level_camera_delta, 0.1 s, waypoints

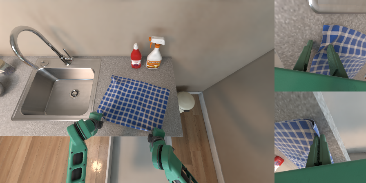R 101 677 -4, 0 93 37, -26 36 -90, 2. L -230 665 72, 0 95 32, 26 -31 92, 38. Base. Head 0 69. Camera 847, 0 93 36, 100 0 0

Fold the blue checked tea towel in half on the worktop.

R500500500500499501504 L495489493492500500500 B501500500 E498500
